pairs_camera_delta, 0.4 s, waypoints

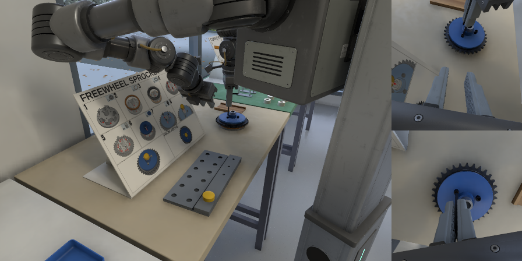R 131 -110 1043, 0 89 45, 1 -45 89, 5. L 40 -93 906, 37 35 86, 86 24 -46, 24. Base. Camera 1358, 0 -89 -45

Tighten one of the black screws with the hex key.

R: position x=+0 y=+0 z=+1 rotation rx=-0.1 ry=-38.2 rz=-19.5 grip=-4 | L: position x=+0 y=+0 z=+0
